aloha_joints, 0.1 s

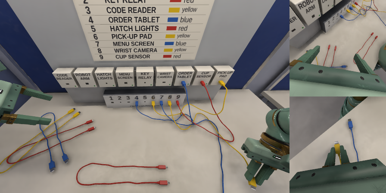R joints -34 77 29 131 141 -122 -75, 221 -363 64, -44 23 -87, 46 89 -1, 16. L joints 107 92 -89 122 137 -74 -16, 424 316 216, 29 -57 -77, -89 -45 0, 110. Torso joints 280. Base. Head -3 44. Camera 172 -4 499, 72 -4 -70, -5 -100 0
[1.860, 1.597, -1.559, 2.124, 2.395, -1.299, -0.280, 1.00, -0.595, 1.344, 0.504, 2.293, 2.460, -2.137, -1.304, 0.14, 0.280, 0.000, 0.000, 0.000, -0.053, 0.769]

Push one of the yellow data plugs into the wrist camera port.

[1.860, 1.597, -1.559, 2.124, 2.395, -1.299, -0.280, 1.00, -0.548, 1.390, 0.490, 2.282, 2.470, -2.012, -1.208, 0.00, 0.280, 0.000, 0.000, 0.000, -0.053, 0.769]
